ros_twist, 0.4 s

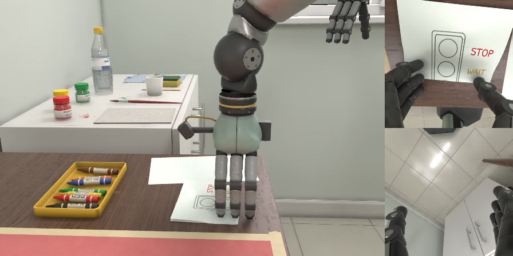R 557 50 1006, 0 0 -100, 0 100 0, 126, tips 0 -75 145, 23 74 147, 0 74 147, -23 74 147. L 433 627 778, -1 1 -100, 67 -75 -1, 75, tips 0 47 145, 23 -46 147, 0 -46 147, -23 -46 147. Camera 13 1084 1088, 73 -62 -29, -65 -76 -1

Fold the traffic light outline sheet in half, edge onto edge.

right_twist: {linear: {x: 0.000, y: 0.000, z: 0.000}, angular: {x: 0.00, y: 0.00, z: 0.00}}
right_gripper: {position: 0.126}
right_thumb: {thumb_x: 0.000, thumb_y: 0.000, thumb_z: 0.000}
right_index: {index_x: 0.000, index_y: 0.000, index_z: 0.000}
right_middle: {middle_x: 0.000, middle_y: 0.000, middle_z: 0.000}
right_ring: {ring_x: 0.000, ring_y: 0.000, ring_z: 0.000}
left_twist: {linear: {x: 0.001, y: -0.001, z: -0.001}, angular: {x: 0.01, y: 0.00, z: 0.00}}
left_gripper: {position: 0.042}
left_thumb: {thumb_x: 0.000, thumb_y: -0.045, thumb_z: 0.002}
left_index: {index_x: 0.000, index_y: 0.046, index_z: 0.000}
left_middle: {middle_x: 0.000, middle_y: 0.045, middle_z: 0.000}
left_ring: {ring_x: 0.000, ring_y: 0.045, ring_z: 0.000}
